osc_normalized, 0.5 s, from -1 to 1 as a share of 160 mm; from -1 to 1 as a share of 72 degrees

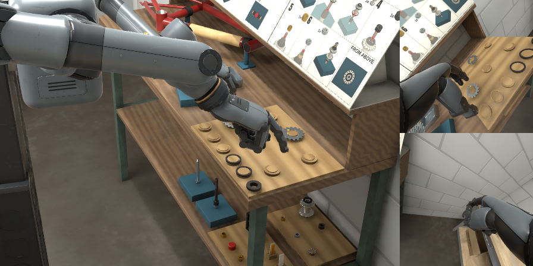R 378 -388 363, 9 -3 -100, 94 -34 9, 0, tips 35 77 95, 30 110 121, 6 40 65, -13 38 60. L 464 215 121, 0 1 -100, -99 12 0, 66, tips 17 -7 123, 27 -90 125, 6 -88 125, -13 -40 66. Base. Camera 53 -1368 1094, 19 81 -56, 97 -22 0

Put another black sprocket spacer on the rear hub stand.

[0.000, 0.000, 0.000, 0.000, 0.000, 0.000, 1.00, 0.000, 0.000, 0.000, 0.000, 0.000, 0.000, 0.000, 0.000, 0.000, 0.000, 0.000, 0.000, 0.061, -0.541, -0.182, 0.001, 0.003, -0.054, -0.26, -0.003, -0.012, 0.000, 0.000, 0.009, 0.000, 0.000, 0.011, 0.000, 0.000, -0.006, -0.004, 0.000, 0.000, 0.000]
